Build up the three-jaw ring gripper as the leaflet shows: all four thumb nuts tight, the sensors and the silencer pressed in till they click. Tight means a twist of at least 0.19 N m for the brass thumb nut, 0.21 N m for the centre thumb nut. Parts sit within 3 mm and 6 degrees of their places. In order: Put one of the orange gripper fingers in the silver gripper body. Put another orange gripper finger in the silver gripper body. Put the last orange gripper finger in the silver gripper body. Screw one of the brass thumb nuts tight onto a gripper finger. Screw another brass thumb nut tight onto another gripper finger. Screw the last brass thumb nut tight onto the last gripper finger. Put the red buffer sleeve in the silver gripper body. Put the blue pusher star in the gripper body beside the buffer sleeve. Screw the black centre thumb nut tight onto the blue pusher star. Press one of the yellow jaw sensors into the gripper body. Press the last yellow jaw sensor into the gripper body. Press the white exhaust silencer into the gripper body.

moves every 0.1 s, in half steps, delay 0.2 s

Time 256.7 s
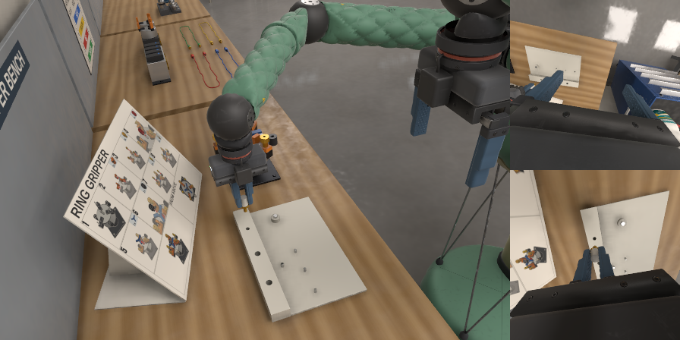C537 R480639408500600500595500533014e531580525 L555576351500600501524501403110e661541285

R524454583500482500500
R528468602502478499500
R532480615500476497500
R535484622499472498500
R537488628500472500500
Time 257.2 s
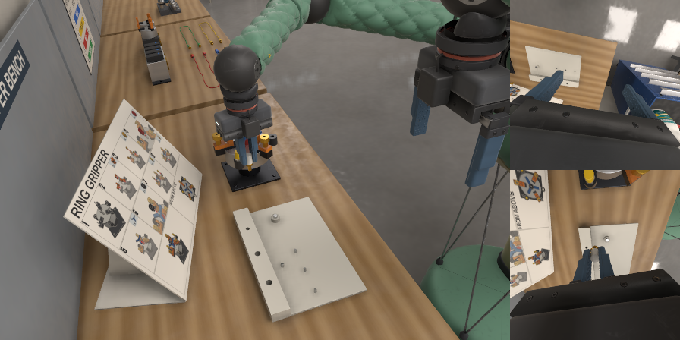C537 R485624426499600500589501546014e535572544 L555576351500600501524501403110e661541285

R536490627502472499500e536514607
R533494616500474497500e537512594
R528502602500476497500
R524514586502480499500
R520522567502486499500
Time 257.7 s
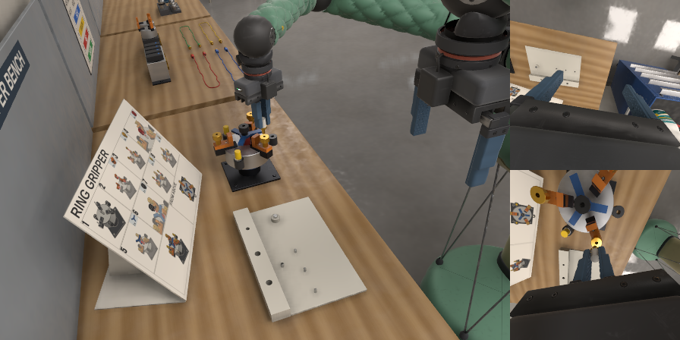C537 R494621459500600500575501567014e545574575 L555576351500600501524501403110e661541285

R513530547500490500500
R507536527500494500500
R505536514
R503532505
R503524500
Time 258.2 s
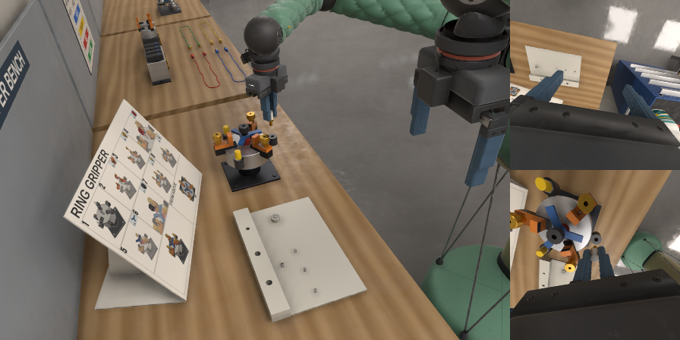C537 R498628475500600500566500576014e551580589 L555576351500600501524501403110e661541285

R503516500
R503506500
hold
R501498502
hold
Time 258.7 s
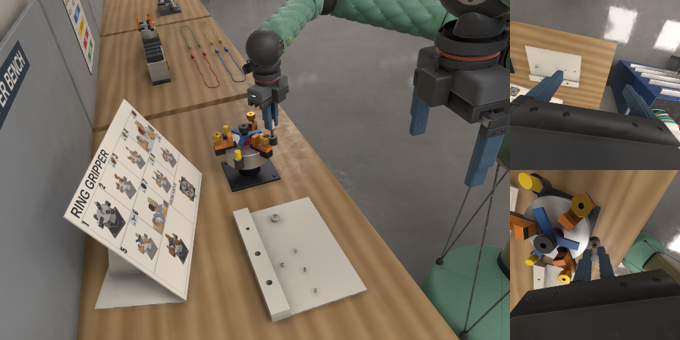C537 R498635475500600500566500576014e551583590 L554576351500600501524501403110e661541285

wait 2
R503498500
R503502500
R501506502
R501508502
R503508500
R503506500
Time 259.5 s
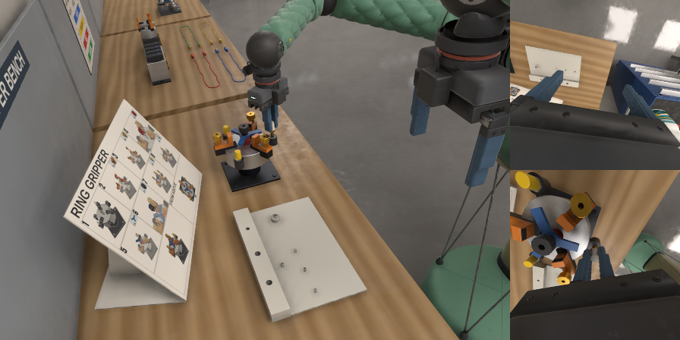C537 R498636475500600500566500576014e551583590 L555576351500600501524501403110e661541285

hold
hold
hold
R501502502
R501506502
R501510502e494502492
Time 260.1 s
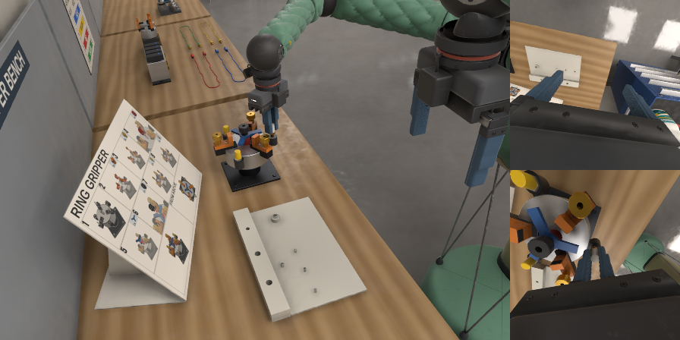C537 R498638475500600500566500576014e551584590 L555576351500600501524501403110e661541285

R504512502
R504512502
R502512503
R501516502
R501518502
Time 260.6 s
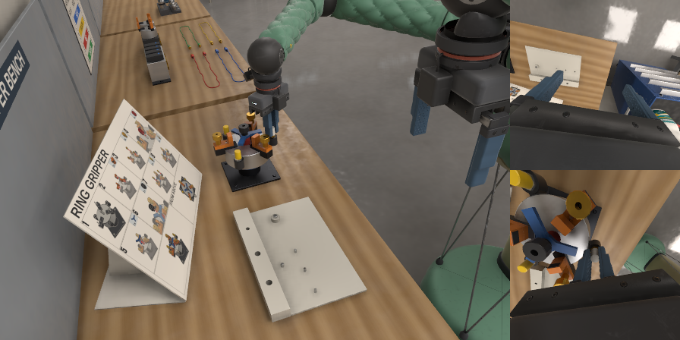C537 R498640475500600500566500576014e551584590 L555576351500600501524501403110e661541285

hold
hold
R502506503
R502498503
R502494503
R502492503
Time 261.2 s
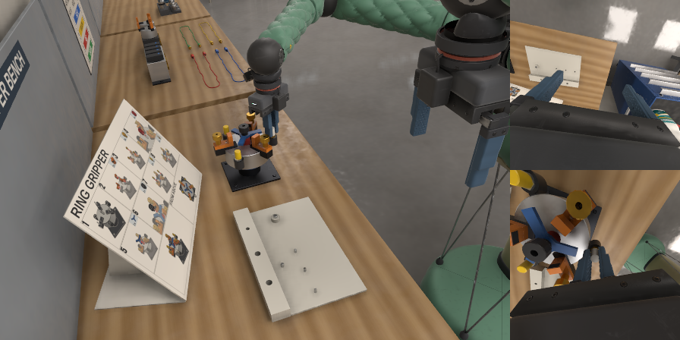C537 R498640475500600500565500576014e551584590 L554576351500600501524501403110e660541285

hold
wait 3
R502496503
R502500503
R502502503
R502502503500500500512
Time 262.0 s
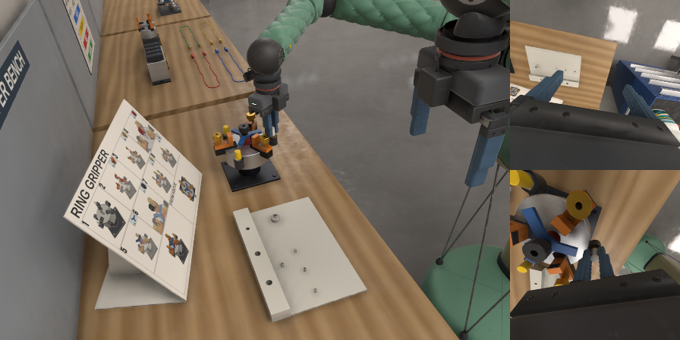C537 R498640475500600500565500576014e551584590 L555576351500600501524501403110e661541285

hold
hold
hold
hold
hold
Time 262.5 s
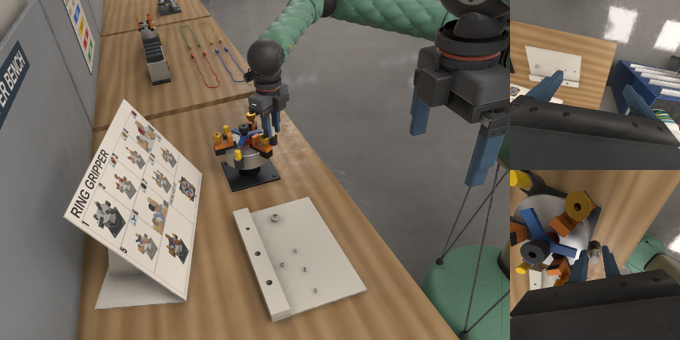C537 R498641475500600500565500576026e551585590 L554576351500600501524501403110e661541285

R503492500
R503484500
R503472500
R501460502500500500505
R503444500
R506430501500500500521
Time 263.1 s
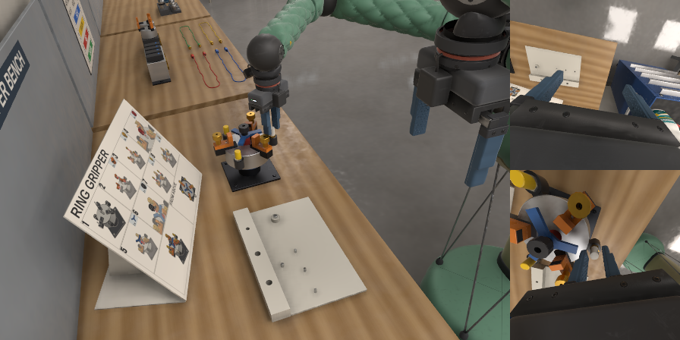C537 R498637475500600500565500576026e551584590 L554576351500600501524501403110e661541285

R512416504e501468492
R518410505500500500519e504462492
R521410505
R522418507500500500518
R520432508
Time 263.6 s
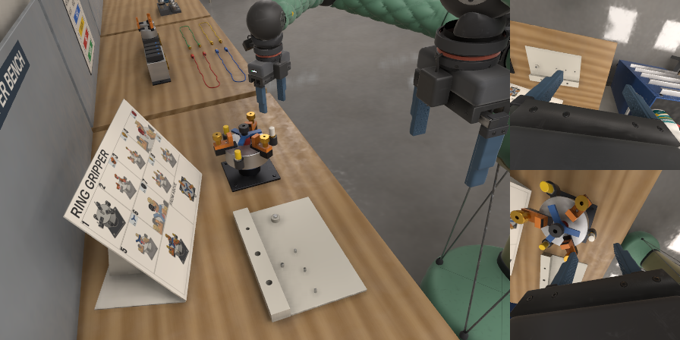C537 R500617476500600500565500576067e553576590 L555576351500600501524501403110e661541285

R519446506500500500506
R515462504
R510474503
R505488504
R504494502
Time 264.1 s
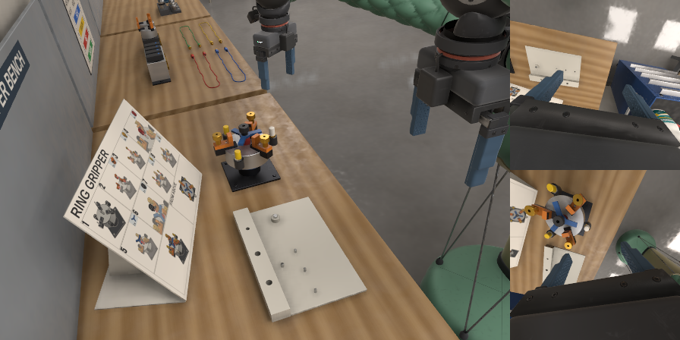C537 R505602477500600500565500576090e555570591 L555576351500600501524501403110e661541285

hold
hold
hold
hold
hold
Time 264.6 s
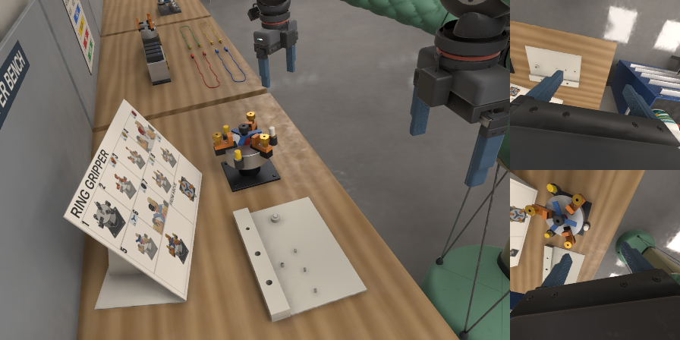C537 R505601477500600500565500576090e556569591 L554576351500600501524501403110e661541285

hold
hold
hold
hold
hold
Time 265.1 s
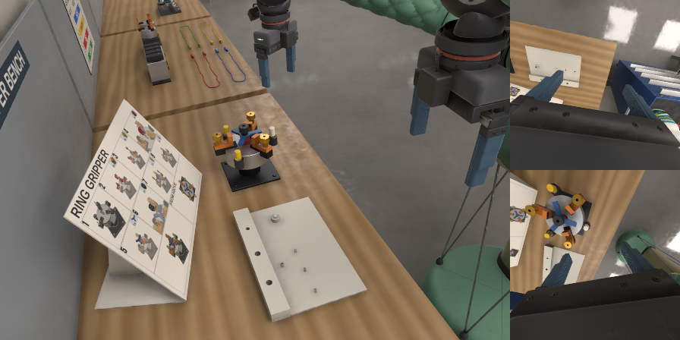C537 R505601477500600500565500576090e556569591 L555576351500600501524501403110e661541285

done
